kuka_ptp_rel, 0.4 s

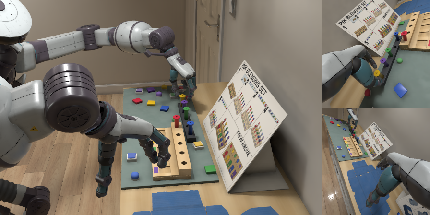R joints 88 112 -35 101 127 -74 -32, 499 -636 291, 0 0 -100, 87 50 0, 119, tips 21 -14 152, 30 130 154, 6 130 155. L joints 121 44 -77 99 84 -61 5, 813 84 82, 2 -2 -100, -65 76 -3, 24, tips 22 -27 153, 22 -89 155, 9 -54 92. Torso joints 282. Base. Camera 443 -1235 763, 18 86 -48, 98 -22 -3

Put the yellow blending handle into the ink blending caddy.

R: PTP_REL {A1 0.00, A2 0.03, A3 0.27, A4 -0.06, A5 0.05, A6 -0.17, A7 0.07}
L: PTP_REL {A1 -0.23, A2 0.33, A3 -1.54, A4 0.25, A5 -0.45, A6 1.73, A7 0.06}
L: GRIP(11.7)
L: SET_thumb({thumb_x 0.1, thumb_y -7.0, thumb_z 0.0})
L: SET_index({index_x 1.6, index_y 7.8, index_z 0.1})
SET_torso({t1 -1.8})
